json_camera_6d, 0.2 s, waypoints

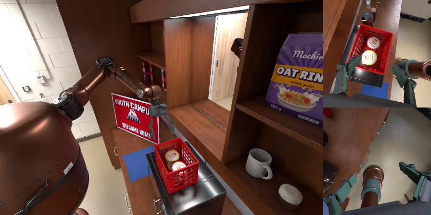R -92 654 322, 7 87 49, -36 48 -80, 138. L 10 163 892, 23 97 7, -93 24 -28, 106. Camera 1885, -7 -87 -49
{"right": {"position": [-0.092, 0.654, 0.322], "rotation": [0.931, 0.121, -0.346, -0.360, 0.478, -0.801], "gripper": 0.138}, "left": {"position": [0.010, 0.163, 0.892], "rotation": [0.284, 0.003, -0.959, -0.932, 0.238, -0.275], "gripper": 0.106}}

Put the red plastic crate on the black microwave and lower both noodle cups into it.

{"right": {"position": [-0.092, 0.654, 0.321], "rotation": [0.931, 0.121, -0.346, -0.360, 0.477, -0.802], "gripper": 0.138}, "left": {"position": [-0.054, 0.110, 0.890], "rotation": [0.291, 0.000, -0.957, -0.932, 0.226, -0.284], "gripper": 0.106}}
